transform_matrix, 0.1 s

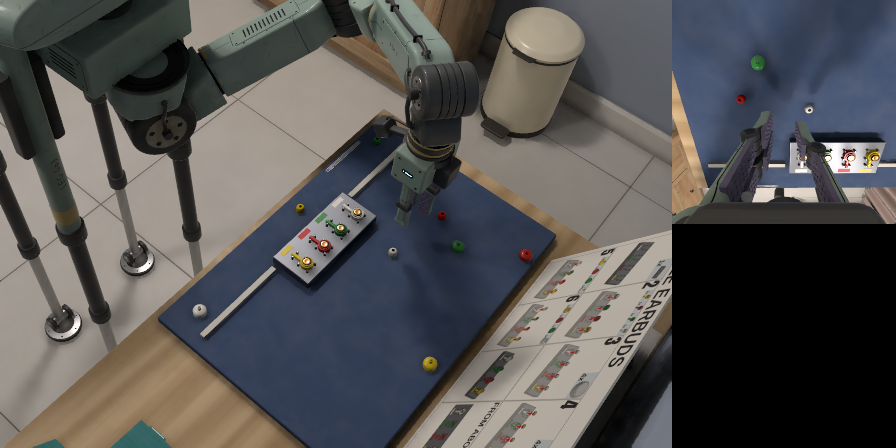R 658 105 84, -1 0 -100, -3 -100 0, 27. Base. Camera 932 -541 1006, -30 49 -82, 78 62 8
matrix: 1.000 -0.025 -0.008 0.658 -0.025 -1.000 -0.004 0.105 -0.008 0.004 -1.000 0.084; gripper: 0.027
base: 0.000 0.000 0.000

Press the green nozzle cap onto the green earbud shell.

matrix: 1.000 -0.025 -0.002 0.699 -0.025 -1.000 0.001 0.124 -0.002 -0.001 -1.000 0.077
